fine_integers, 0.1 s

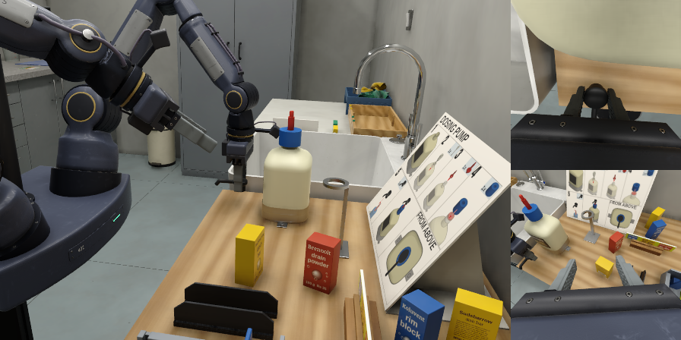R 422 -76 270, 69 39 -61, 48 -87 0, 66. L 416 264 55, 0 1 -100, 0 -100 -1, 37. Base. Camera 618 -718 454, -15 93 -34, 98 17 3
42175,-7631,26955,-25496,-6589,-12588,6601,41592,26403,5518,-31365,-3,-35,3670,0,0,0

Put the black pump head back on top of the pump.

42127,-7644,26970,-25491,-6584,-12591,6601,41547,26366,9911,-31365,3,-5,43,14,5,2
